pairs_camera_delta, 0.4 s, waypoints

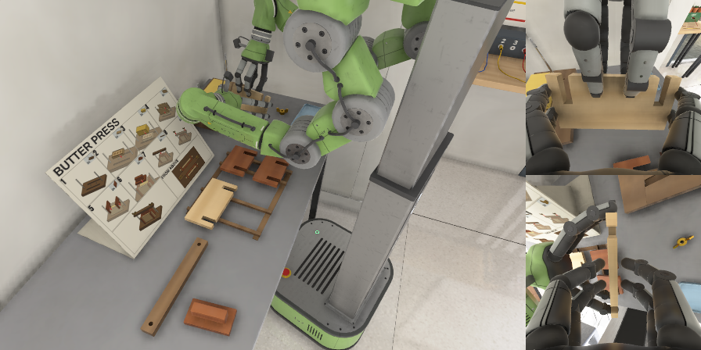R -47 -265 1096, -26 88 40, 50 -23 83, 22, tips 18 -19 146, 18 19 146, -18 19 146, -18 -19 146. L -53 -235 1112, 50 -23 84, 83 41 -38, 126, tips 18 87 138, 18 -88 138, -18 -88 138, -18 87 138. Base. Camera 819, 0 -68 -74

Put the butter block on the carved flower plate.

R: position x=+0 y=+0 z=+0 grip=-13 thumb thumb_x=+0 thumb_y=+6 thumb_z=+0 index index_x=+0 index_y=-8 index_z=+0 middle middle_x=+0 middle_y=-5 middle_z=+0 ring ring_x=+0 ring_y=+6 ring_z=+0 | L: position x=+0 y=+0 z=+0 thumb thumb_x=+0 thumb_y=-20 thumb_z=+8 index index_x=+0 index_y=+26 index_z=+10 middle middle_x=+0 middle_y=+26 middle_z=+10 ring ring_x=+0 ring_y=-22 ring_z=+9
